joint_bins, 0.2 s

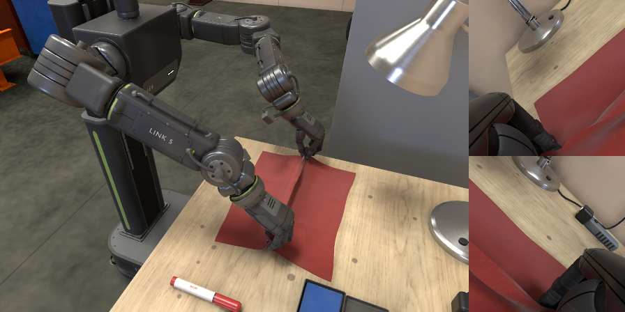R joints -50 135 21 83 114 -24 19, 623 -383 37, 0 0 -100, 100 3 0, 0, tips 11 31 105, 16 42 105, 4 42 105, -10 38 102, -23 40 92. L joints 92 -4 -95 62 58 -74 74, 620 -108 37, 0 0 -100, -100 -3 0, 0, tips 13 -32 105, 18 -42 106, 4 -40 105, -11 -38 103, -23 -40 92. Torso joints 661. Camera 721 -781 569, -32 71 -63, 92 39 -3

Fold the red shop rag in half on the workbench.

139 127 136 123 132 113 122 0 128 128 128 128 128 128 128 128 128 128 128 128 128 128 128 139 126 136 123 131 121 120 0 128 128 128 128 128 128 128 128 128 128 128 128 128 128 128 128
